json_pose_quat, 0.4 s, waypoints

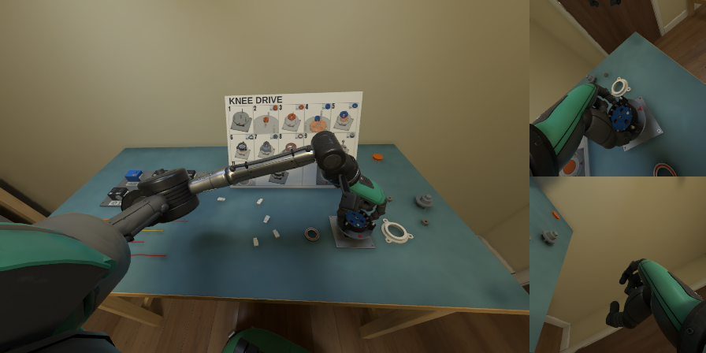R 455 -438 132, 61 -34 -71, 79 23 57, 22, tips 17 21 107, 17 73 108, 6 44 75, -10 40 66, -22 39 59. L 453 -69 63, 1 0 -100, -33 94 -1, 37, tips 16 -12 125, 15 -82 125, 7 -45 62, -10 -43 56, -22 -41 51. Base. Head 22 36. Camera 136 33 450, 67 30 -68, 37 -93 -5
{"right": {"position": [0.455, -0.438, 0.132], "rotation": [0.368, 0.616, 0.691, 0.086], "gripper": 0.022, "thumb": [0.017, 0.021, 0.107], "index": [0.017, 0.073, 0.108], "middle": [0.006, 0.044, 0.075], "ring": [-0.010, 0.040, 0.066], "little": [-0.022, 0.039, 0.059]}, "left": {"position": [0.453, -0.069, 0.063], "rotation": [0.004, -0.166, 0.986, -0.002], "gripper": 0.037, "thumb": [0.016, -0.012, 0.125], "index": [0.015, -0.082, 0.125], "middle": [0.007, -0.045, 0.062], "ring": [-0.010, -0.043, 0.056], "little": [-0.022, -0.041, 0.051]}, "base": [0.000, 0.000, 0.000], "head": [0.384, 0.627]}

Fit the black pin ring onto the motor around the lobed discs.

{"right": {"position": [0.455, -0.438, 0.131], "rotation": [0.372, 0.612, 0.692, 0.089], "thumb": [0.016, 0.021, 0.106], "index": [0.016, 0.073, 0.108], "middle": [0.007, 0.044, 0.074], "little": [-0.021, 0.039, 0.060]}, "left": {"position": [0.452, -0.068, 0.056], "rotation": [0.004, -0.163, 0.987, 0.002], "gripper": 0.021, "thumb": [0.018, -0.032, 0.122], "index": [0.016, -0.063, 0.123], "middle": [0.007, -0.044, 0.063], "little": [-0.021, -0.040, 0.052]}}
